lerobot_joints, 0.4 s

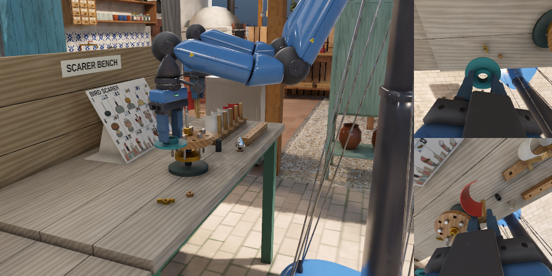R joints -13 25 83 0 -109 49, 567 -104 231, -1 0 -100, -59 -81 1, 19. L joints 19 20 86 0 -106 -44, 530 370 205, 0 0 -100, -42 -91 0, 40. Torso joints 838. Base. Camera 241 1270 464, 20 -94 -27, -98 -20 -2
{"right_j1.pos": -13.0, "right_j2.pos": 25.1, "right_j3.pos": 83.3, "right_j4.pos": -0.1, "right_j5.pos": -108.7, "right_j6.pos": 49.1, "right_grip.pos": 20, "left_j1.pos": 18.9, "left_j2.pos": 20.2, "left_j3.pos": 86.1, "left_j4.pos": 0.1, "left_j5.pos": -106.3, "left_j6.pos": -44.1, "left_grip.pos": 42, "t1.pos": 838.4, "forward.pos": 0.0, "left.pos": 0.0, "turn_left.pos": 0.0}

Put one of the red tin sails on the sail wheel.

{"right_j1.pos": -19.0, "right_j2.pos": 30.5, "right_j3.pos": 75.9, "right_j4.pos": -0.2, "right_j5.pos": -106.5, "right_j6.pos": 67.7, "right_grip.pos": 8, "left_j1.pos": 18.9, "left_j2.pos": 20.2, "left_j3.pos": 86.2, "left_j4.pos": 0.1, "left_j5.pos": -106.4, "left_j6.pos": -44.1, "left_grip.pos": 31, "t1.pos": 838.4, "forward.pos": -0.1, "left.pos": -0.1, "turn_left.pos": 0.0}
